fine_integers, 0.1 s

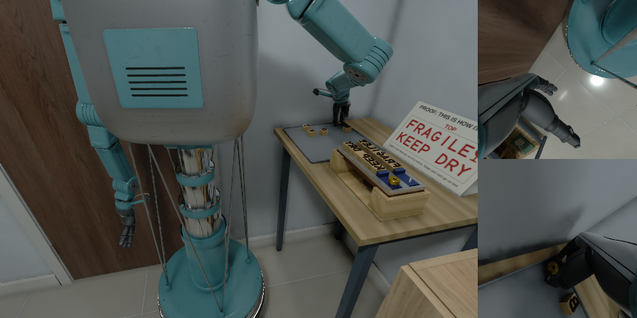R 409 -551 819, 0 0 -100, 74 -68 0, 18, tips 15 24 124, 15 70 125, 7 44 74. L -74 279 542, -82 -3 -57, -54 -29 79, 96, tips 15 12 123, 21 -106 124, 4 -106 125. Base. Camera -648 -204 1268, 85 8 -52, 8 -100 -3
40894,-55061,81949,28737,12648,38,1825,1525,2358,12418,1493,6998,12547,655,4368,7376,-7366,27858,54176,19159,-13975,-9738,9600,1517,1200,12309,2118,-10569,12423,408,-10623,12529,0,0,0

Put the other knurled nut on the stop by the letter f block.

40894,-55061,81949,28735,12650,42,1637,1525,2558,12418,1493,6698,12547,641,4406,7312,-7366,27857,54177,19160,-13974,-9739,9600,1517,1195,12311,2120,-10564,12425,409,-10618,12530,-4,2,0
